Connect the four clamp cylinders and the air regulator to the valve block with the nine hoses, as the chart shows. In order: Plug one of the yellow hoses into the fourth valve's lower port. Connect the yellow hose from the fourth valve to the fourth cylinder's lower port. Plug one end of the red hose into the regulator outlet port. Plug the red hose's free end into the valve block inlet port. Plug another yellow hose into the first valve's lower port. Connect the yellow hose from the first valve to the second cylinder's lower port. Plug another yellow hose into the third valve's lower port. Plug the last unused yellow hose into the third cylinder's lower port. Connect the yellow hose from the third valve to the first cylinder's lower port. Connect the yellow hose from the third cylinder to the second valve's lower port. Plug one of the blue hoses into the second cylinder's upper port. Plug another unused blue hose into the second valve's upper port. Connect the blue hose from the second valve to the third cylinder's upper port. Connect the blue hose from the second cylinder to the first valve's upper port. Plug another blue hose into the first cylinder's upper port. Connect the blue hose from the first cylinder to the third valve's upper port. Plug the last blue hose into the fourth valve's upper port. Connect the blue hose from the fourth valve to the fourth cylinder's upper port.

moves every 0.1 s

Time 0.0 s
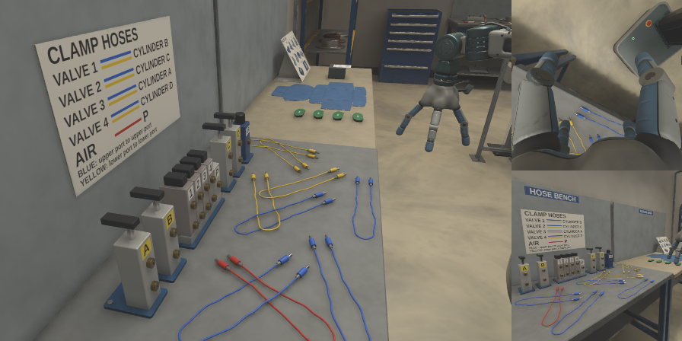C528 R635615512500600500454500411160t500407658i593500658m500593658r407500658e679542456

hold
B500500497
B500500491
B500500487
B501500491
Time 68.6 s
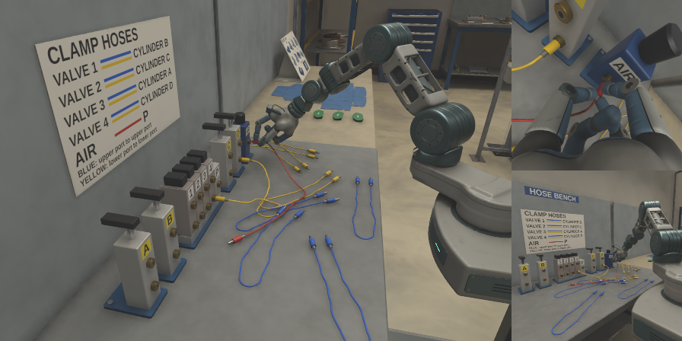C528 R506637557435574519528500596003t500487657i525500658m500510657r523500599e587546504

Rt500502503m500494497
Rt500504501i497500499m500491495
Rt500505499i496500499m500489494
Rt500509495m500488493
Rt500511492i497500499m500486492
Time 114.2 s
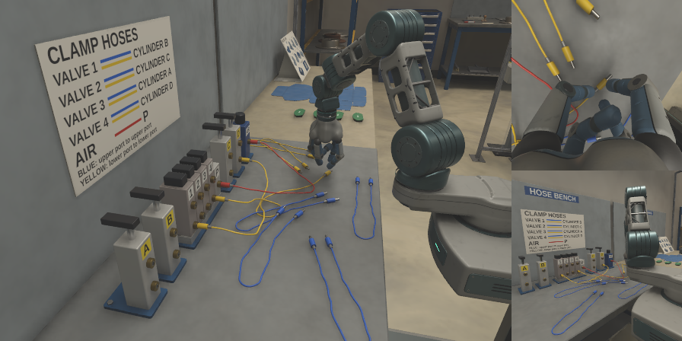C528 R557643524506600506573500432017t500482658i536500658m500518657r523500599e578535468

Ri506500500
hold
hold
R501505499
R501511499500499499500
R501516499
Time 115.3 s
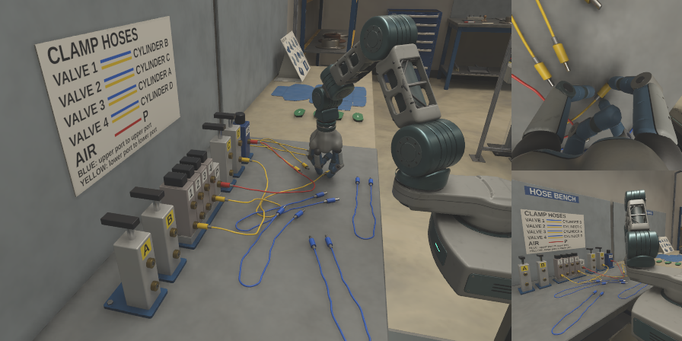C528 R558652524506600506574499433017t500482658i541500658m500518657r523500599e576538472

hold
hold
hold
Rt500506500i501500500m500494500
hold
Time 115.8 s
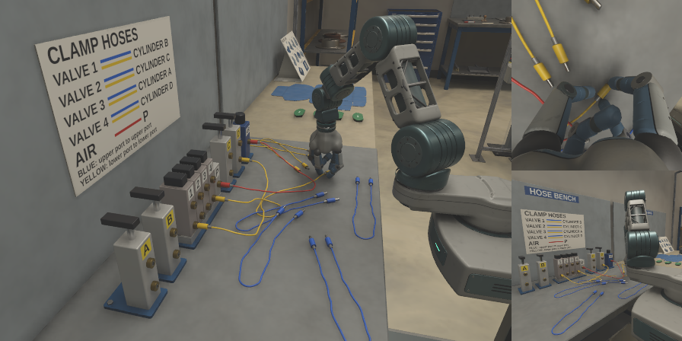C528 R558652524506600507574500433011t500485658i541500657m500516657r523500599e576538472

Rm500494500
Ri502500501m500494500
Rm500494499
Rt500502499m500494499
Ri500500501m500493498
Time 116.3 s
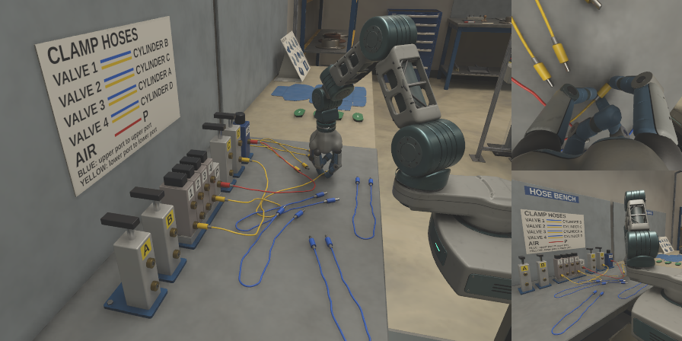C528 R558652524506600506574500433005t500487658i542500658m500511658r523500599e576538472

Rt500504498i499500501m500491497
Rt500505498i497500501m500489495
Rt500506497i496500499m500488493
hold
hold
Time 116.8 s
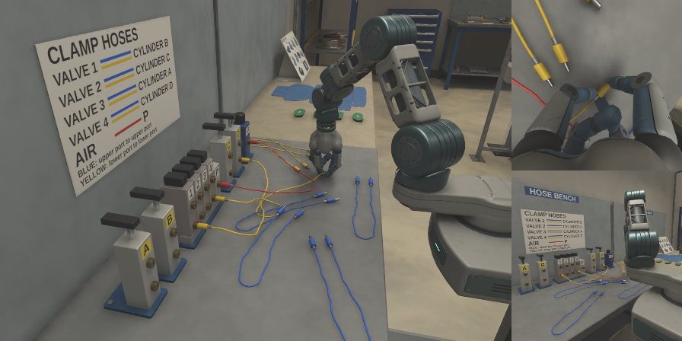C528 R558652524506600507574500433003t500487658i542500658m500509658r523500599e576538472

R500500499t500503499i498500499m500497497
R500499499t500504498
R500497500t500505498i498500499m500496497
R500492500t500506497i499500499m500492495
R500480500t500507497i501500500m500489494
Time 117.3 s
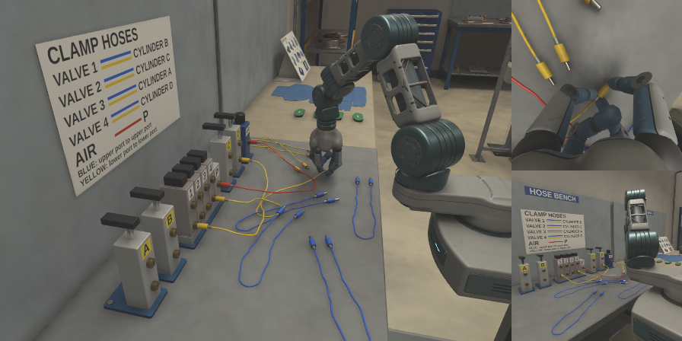C528 R558649524506600506574500433003t500488658i540500657m500511657r523500599e577537471

R500470500m500487494
R499471500
R499479500
R500489501
hold
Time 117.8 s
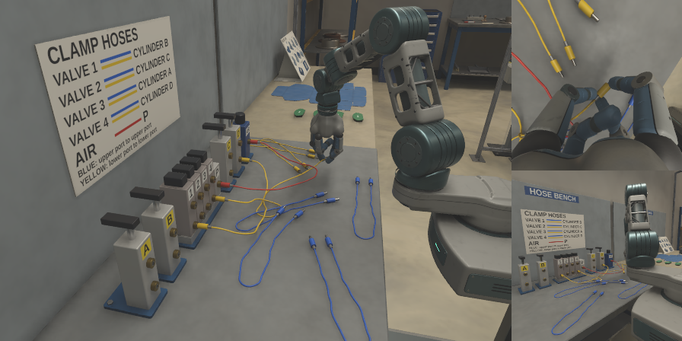C528 R558638524506600506574500433003t500488658i541500657m500510657r523500599e579533466

hold
R500500500
hold
Rt500501499i494500502m500496498
Rt500502499m500493496
Rt500503498i494500502m500492495
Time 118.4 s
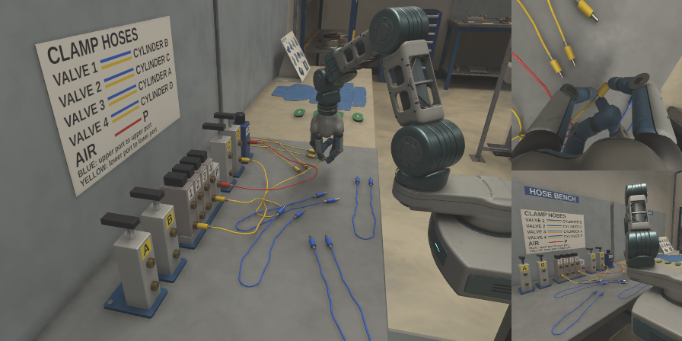C528 R558638524506600506574500433004t500487658i539500659m500510657r523500599e579533466

Rt500505497i493500501m500490494
Rt500507496i492500500m500489493
Rt500508495i492500499m500488493
hold
hold
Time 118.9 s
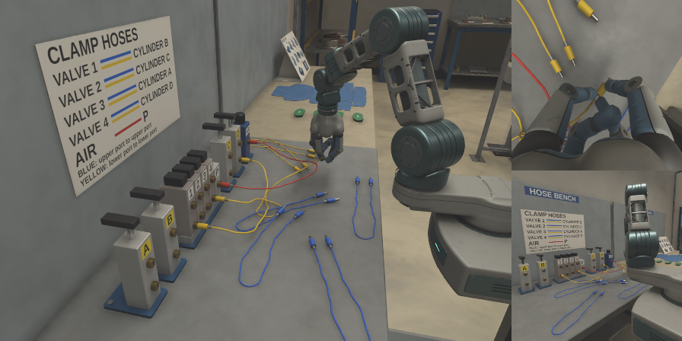C528 R558638524506600506574500433003t500487657i531500660m500509656r523500599e579533466

hold
hold
R501499487500495502500
R503497472500489504500
R505494455501483506500
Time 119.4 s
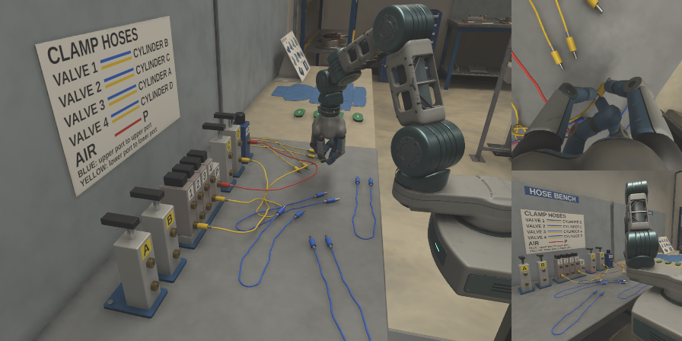C528 R558638519503600507579502439003t500487657i531500659m500509656r523500599e581531461

R506492445502479507500
R504492439502477507500
R500492438503476507500
R492493440504475507500e515495440
R485493442505474507500e511498442
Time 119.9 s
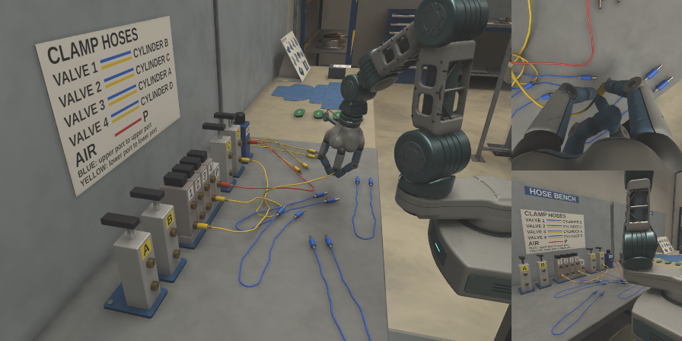C528 R558634488486598511596516476003t500487657i531500659m500509656r523500599e592524431

R476492444505474507500e510499449
R470492448506475507500e512500457
R464493452507476507500e512501466
R460494455509476507500e510502473
R458495456509477506500
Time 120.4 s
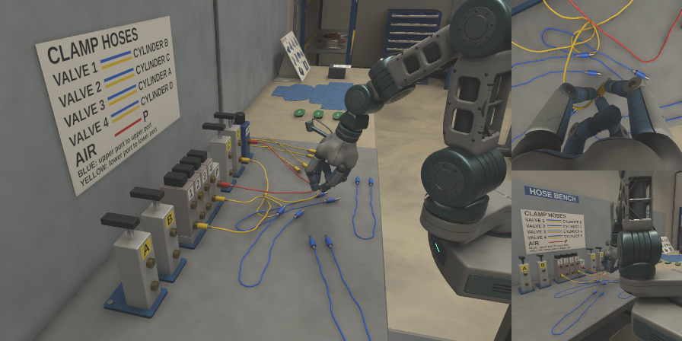C528 R541630461468594513593528524003t500487657i531500659m500509656r523500599e597524409

R458496456510478506500
R457498457511478507500
R457499456511478507500
R457500456512478506500
R457502457513479506500
